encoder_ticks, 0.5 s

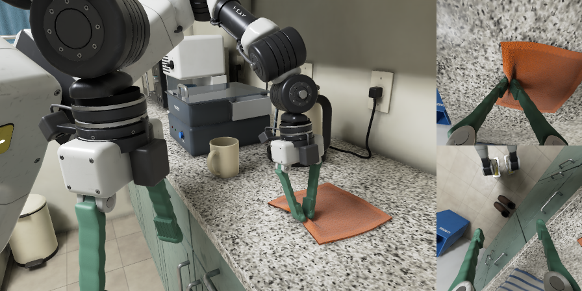R joints 155 1 -88 105 -84 30 -164, 433 20 1044, 0 0 -100, 0 100 0, 124. L joints -8 136 27 112 -45 18 104, 571 386 916, 13 -11 -99, 70 71 1, 4. Torso joints 335. Camera 624 -206 1289, -35 87 -35, 94 35 -5
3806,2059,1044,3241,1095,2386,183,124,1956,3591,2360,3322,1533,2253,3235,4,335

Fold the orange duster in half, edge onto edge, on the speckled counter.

3806,2059,1044,3241,1095,2386,183,124,1989,3595,2354,3281,1511,2314,3204,0,335
